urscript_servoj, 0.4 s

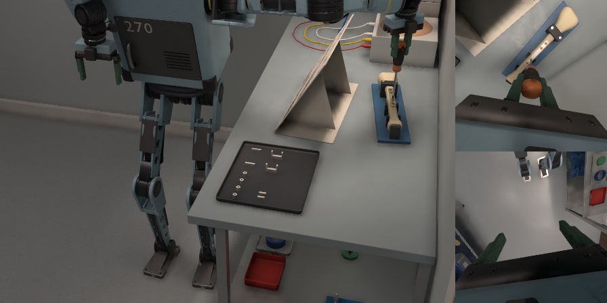R joints 168 -1 -147 139 -39 22 -113, 278 -111 203, 0 0 -100, 0 100 0, 110. L joints 125 57 78 86 78 85 76, -53 750 239, -1 0 -100, -63 77 1, 31. Torso joints 483. Base. Camera 1792 782 1060, -79 -26 -55, -29 96 -2
servoj([2.9340, -0.0191, -2.5678, 2.4183, -0.6871, 0.3819, -1.9636]) # right
rq_move(0) # right
servoj([2.1891, 0.9867, 1.3660, 1.5096, 1.3684, 1.4870, 1.3201]) # left
rq_move(183) # left
set_torso([0.483])
set_base([0.000, 0.000, 0.0000])

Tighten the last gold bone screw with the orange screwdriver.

servoj([2.9347, -0.0195, -2.5665, 2.4182, -0.6864, 0.3824, -1.9629]) # right
servoj([2.2567, 0.9755, 1.3596, 1.5191, 1.3284, 1.4433, 0.4303]) # left
rq_move(205) # left
set_base([0.000, 0.000, 0.0001])
